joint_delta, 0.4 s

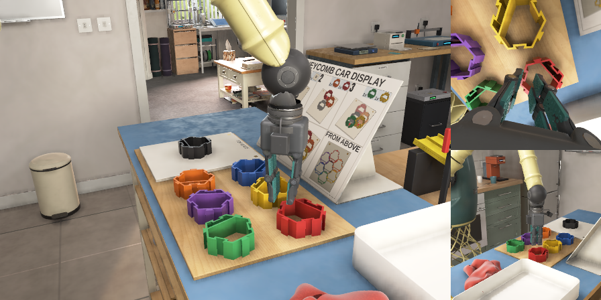R joints 137 -13 -23 120 50 -33 106, 621 -334 88, -1 0 -100, 32 -95 -1, 23. Torso joints 655. Base. Camera 17 -687 451, 72 59 -37, 62 -78 -4

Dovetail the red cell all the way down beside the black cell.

R497500503499502504499500
